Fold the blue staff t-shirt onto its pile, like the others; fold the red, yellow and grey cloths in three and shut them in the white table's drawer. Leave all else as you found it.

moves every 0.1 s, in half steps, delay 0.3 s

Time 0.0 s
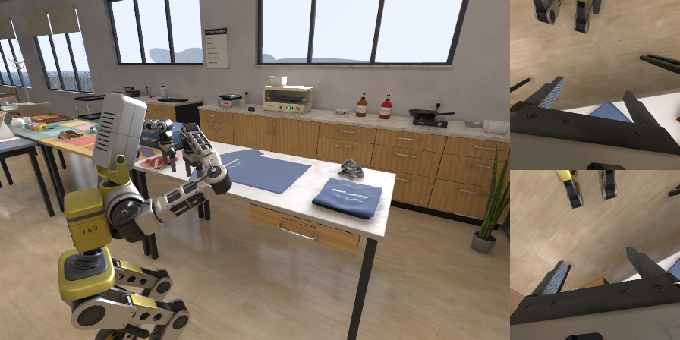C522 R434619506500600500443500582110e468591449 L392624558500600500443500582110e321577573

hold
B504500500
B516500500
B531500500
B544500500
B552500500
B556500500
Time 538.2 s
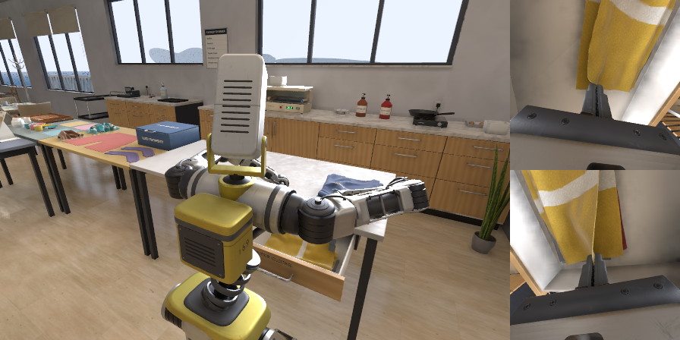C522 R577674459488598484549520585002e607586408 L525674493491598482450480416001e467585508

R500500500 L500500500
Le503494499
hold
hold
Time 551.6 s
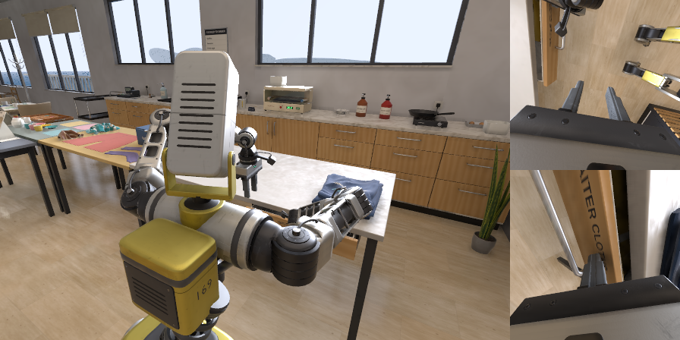C522 R558676490535574558537432563000e567592408 L496614465506600507450508414041e422549470

R508498520
R509498518e497510501
R507498517e501516498
R507498517e501518498
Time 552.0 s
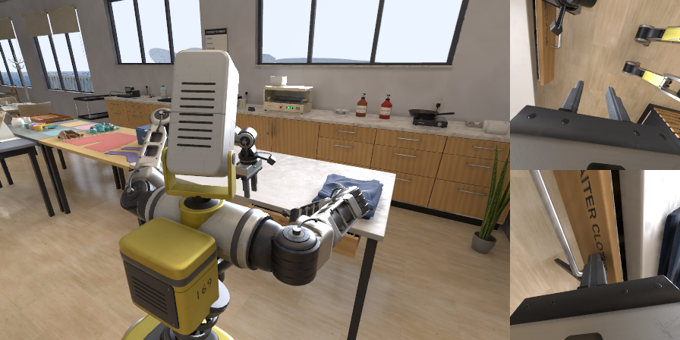C522 R560676493535573559537431563000e566593409 L496614465506600506450508414041e422549470

R507498517e498510499
R507498517e495504502
R505498515
R504498512
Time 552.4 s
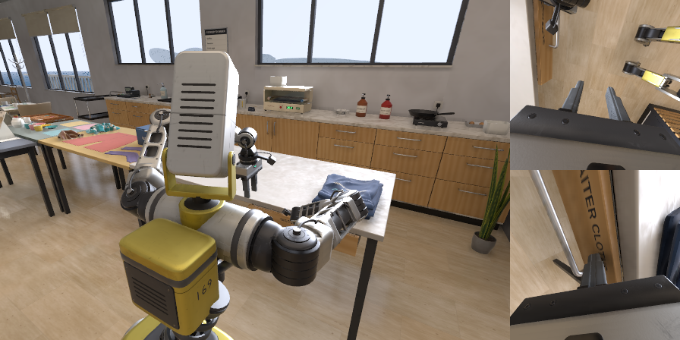C522 R562676495535573559537431563000e566596408 L496614465506600507450508414041e422549470

R503498510
hold
R500498506
hold
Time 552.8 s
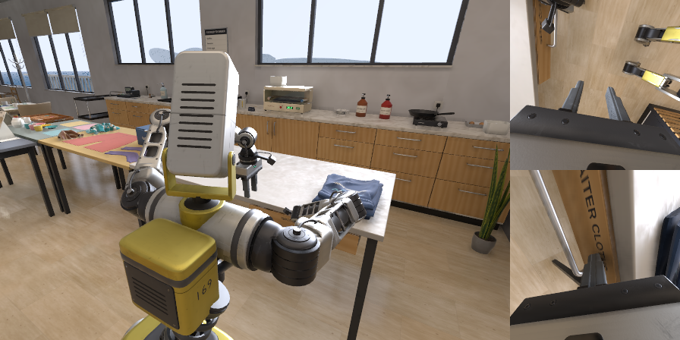C522 R563676498535573559537431563000e565596409 L496614465506600507450509414041e422549470

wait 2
R502498507
R502498511
R503498510
hold
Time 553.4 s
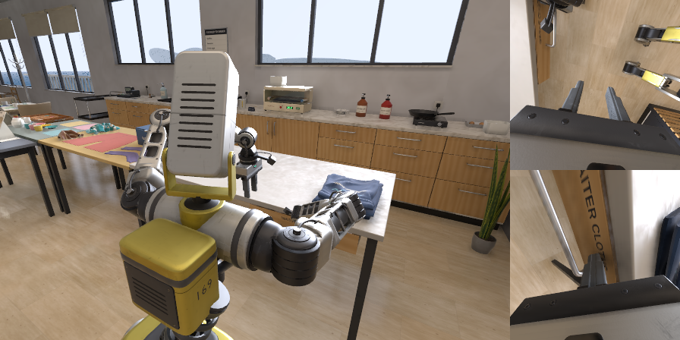C522 R563676498535573559537431562000e565597409 L496614465506600506450508414041e422549470

hold
R504498512
R505498515
hold
hold
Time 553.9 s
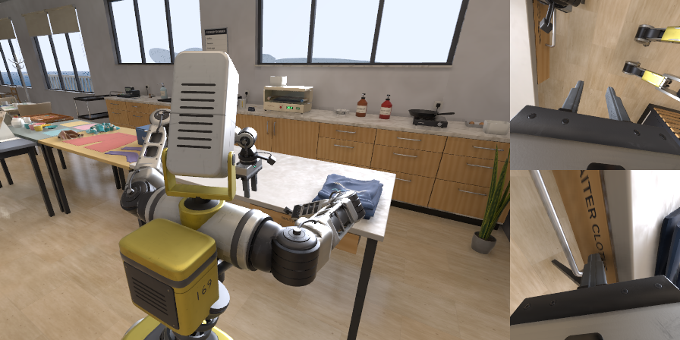C522 R564676498535573559537431563000e565597409 L496614465506600507450508414041e422549470

R503498510
R501496504
R496492494
R491486484
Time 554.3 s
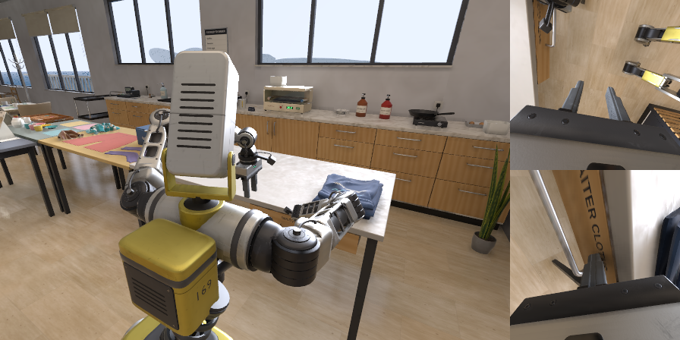C522 R564676498535573559537432563000e564597409 L496614465506600507450509414041e422549470

R489488477
R490486475
R488482473
R488480473500500500514 L500500500500500500507
